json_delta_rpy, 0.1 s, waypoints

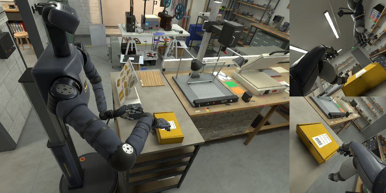R 541 -155 1056, 9 4 -99, 92 37 10, 76, tips 15 2 124, 21 93 125, 4 92 125, -13 93 122, -28 93 108. L 407 21 1026, 93 -16 -33, -31 14 -94, 76, tips 15 -2 124, 21 -92 125, 4 -92 125, -12 -93 122, -27 -92 108. Base. Camera 261 -765 1860, 20 75 -63, 98 -20 8

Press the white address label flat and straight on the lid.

{"right": {"position": {"x": -9.1, "y": -5.8, "z": 2.5}, "rotation": {"roll": 0.0, "pitch": 0.1, "yaw": -0.7}, "grip": 0.82, "thumb": {"thumb_x": 0.0, "thumb_y": -1.2, "thumb_z": 0.0}, "index": {"index_x": 0.0, "index_y": 1.1, "index_z": 0.0}, "middle": {"middle_x": 0.0, "middle_y": 1.1, "middle_z": 0.0}, "ring": {"ring_x": 0.0, "ring_y": 1.1, "ring_z": 0.0}, "little": {"little_x": -0.1, "little_y": 1.5, "little_z": -0.4}}, "left": {"position": {"x": -3.2, "y": 0.6, "z": 1.6}, "rotation": {"roll": -0.1, "pitch": 0.0, "yaw": -0.4}, "grip": 0.82, "thumb": {"thumb_x": -0.3, "thumb_y": 1.2, "thumb_z": 0.0}, "index": {"index_x": 0.0, "index_y": -0.8, "index_z": 0.0}, "middle": {"middle_x": 0.0, "middle_y": -1.7, "middle_z": 0.0}, "ring": {"ring_x": 0.0, "ring_y": -0.7, "ring_z": 0.0}, "little": {"little_x": -0.6, "little_y": -2.4, "little_z": -1.1}}, "base": {"forward": -0.1, "left": 0.0, "turn_left": 0.0}}
